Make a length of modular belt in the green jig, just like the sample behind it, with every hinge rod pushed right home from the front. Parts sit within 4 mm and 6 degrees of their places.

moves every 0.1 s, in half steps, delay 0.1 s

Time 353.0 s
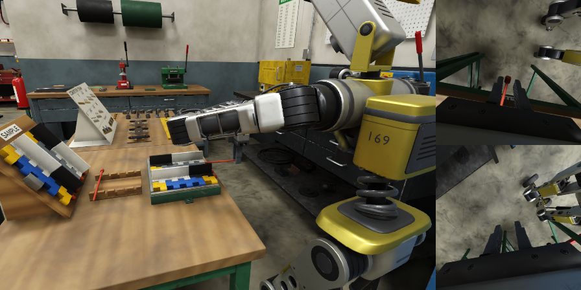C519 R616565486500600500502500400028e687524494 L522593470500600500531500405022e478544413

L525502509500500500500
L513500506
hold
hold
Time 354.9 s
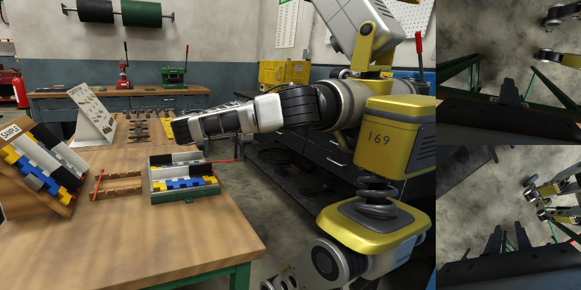C519 R616565486500600500502500400028e687524494 L524593472500600500531500405000e479545415

L488498497
L491498496
L491500496
L490500498
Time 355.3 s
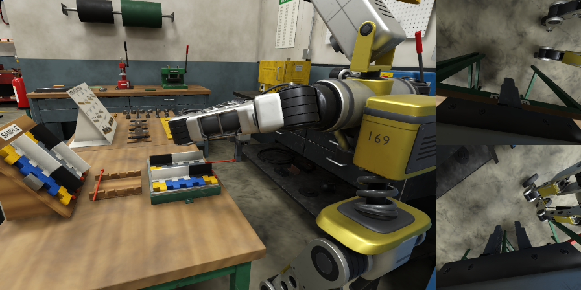C519 R616565486500600500502500400028e687524494 L522593471500600500531500405000e478544413

L490500498
L491500496
L491500496
L488500497
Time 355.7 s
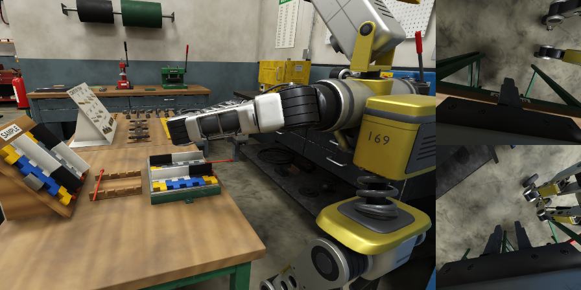C519 R616565486500600500502500400028e687524494 L519593470500600500531500405000e477544411

L487502499
L488502497
L488500497
L489500495
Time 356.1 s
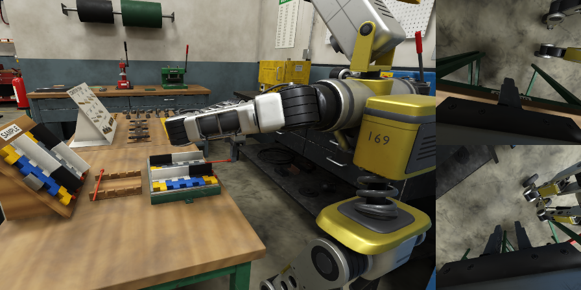C519 R616565486500600500502500400028e687524494 L517593469500600500531500405000e477543410

L489500495
L491500496
L490500498
L488500497
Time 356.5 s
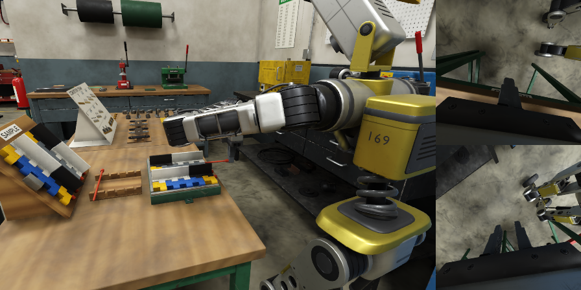C519 R616565486500600500502500400028e687524494 L514593468500600500531500405000e476543408

L488500497
L488498497
L488498497
L490500498e496490494
